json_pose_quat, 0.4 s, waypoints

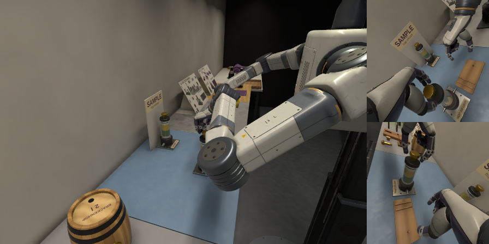R 470 -204 133, -13 12 -98, 64 77 1, 41, tips 15 8 125, 15 85 126, 6 43 74, -10 40 66, -21 39 60. L 456 -17 204, 0 0 -100, -89 45 -1, 46, tips 15 -17 124, 24 -77 125, 6 -78 125, -10 -40 66, -21 -39 60. Base. Camera 283 722 608, 32 -85 -42, -94 -34 -4
{"right": {"position": [0.470, -0.204, 0.133], "rotation": [0.082, -0.340, -0.936, -0.033], "gripper": 0.041, "thumb": [0.015, 0.008, 0.125], "index": [0.015, 0.085, 0.126], "middle": [0.006, 0.043, 0.074], "ring": [-0.010, 0.040, 0.066], "little": [-0.021, 0.039, 0.060]}, "left": {"position": [0.456, -0.017, 0.204], "rotation": [0.001, -0.526, 0.851, -0.003], "gripper": 0.046, "thumb": [0.015, -0.017, 0.124], "index": [0.024, -0.077, 0.125], "middle": [0.006, -0.078, 0.125], "ring": [-0.010, -0.040, 0.066], "little": [-0.021, -0.039, 0.060]}, "base": [0.000, 0.000, 0.000]}

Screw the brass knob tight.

{"right": {"index": [0.015, 0.086, 0.126], "middle": [0.007, 0.043, 0.074]}, "left": {"rotation": [0.003, -0.575, 0.818, 0.003], "little": [-0.021, -0.039, 0.059]}, "base": [0.000, 0.000, 0.001]}
